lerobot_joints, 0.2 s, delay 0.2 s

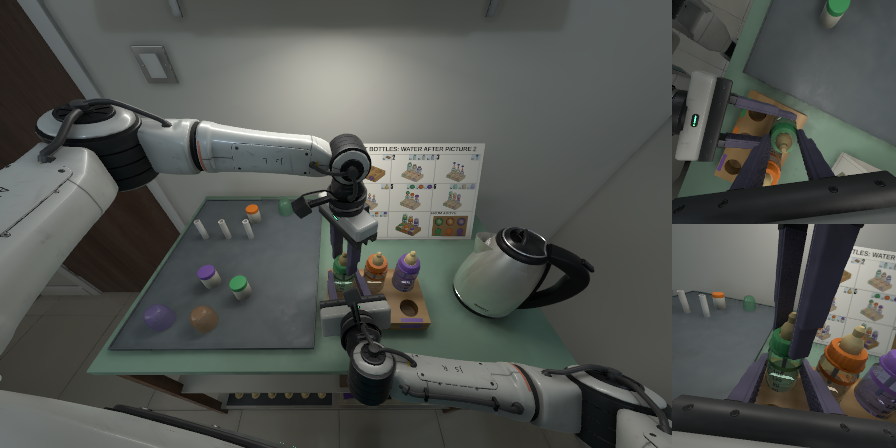R joints 44 17 -93 112 -21 -78 -97, 464 63 72, 85 30 -43, 33 -94 0, 54. L joints 96 21 -101 93 -84 80 -153, 463 63 131, 0 0 -100, 69 72 0, 45. Torso joints 384. Base. Head 12 44. Camera 150 17 557, 70 15 -69, 21 -98 0
{"right_j1.pos": 44.1, "right_j2.pos": 17.2, "right_j3.pos": -93.5, "right_j4.pos": 112.0, "right_j5.pos": -20.9, "right_j6.pos": -78.2, "right_j7.pos": -97.0, "right_grip.pos": 42, "left_j1.pos": 96.2, "left_j2.pos": 21.5, "left_j3.pos": -101.3, "left_j4.pos": 92.8, "left_j5.pos": -84.5, "left_j6.pos": 80.5, "left_j7.pos": -153.5, "left_grip.pos": 35, "t1.pos": 384.1, "forward.pos": 0.0, "left.pos": 0.0, "turn_left.pos": 0.0, "pan.pos": 11.9, "tilt.pos": 44.0}

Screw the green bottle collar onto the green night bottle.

{"right_j1.pos": 44.2, "right_j2.pos": 17.8, "right_j3.pos": -93.6, "right_j4.pos": 112.7, "right_j5.pos": -20.7, "right_j6.pos": -77.8, "right_j7.pos": -97.2, "right_grip.pos": 54, "left_j1.pos": 96.4, "left_j2.pos": 21.5, "left_j3.pos": -101.2, "left_j4.pos": 92.9, "left_j5.pos": -84.4, "left_j6.pos": 80.7, "left_j7.pos": -154.1, "left_grip.pos": 59, "t1.pos": 384.1, "forward.pos": 0.0, "left.pos": 0.0, "turn_left.pos": 0.0, "pan.pos": 11.8, "tilt.pos": 44.0}
